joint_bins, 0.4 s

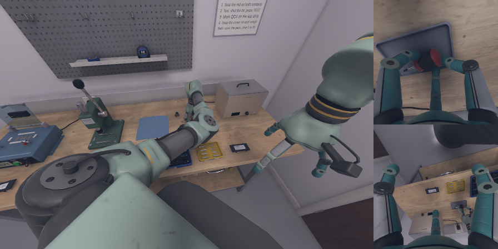R joints 105 24 -79 117 -112 123 143, 378 -64 297, 0 0 -100, 0 100 0, 142, tips 0 -82 147, 71 41 147, -71 41 147. L joints 68 -11 67 61 -24 -115 -36, 603 348 22, 0 0 -100, -87 50 0, 29, tips 0 19 146, 36 -21 146, -6 -3 145. Torso joints 460. Camera 94 45 597, 57 39 -72, 56 -83 0

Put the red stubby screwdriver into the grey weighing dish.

128 128 128 128 128 128 128 255 128 128 128 128 128 128 128 128 128 128 128 128 129 128 127 128 25 128 131 129 135 124 130 123 127 131 128
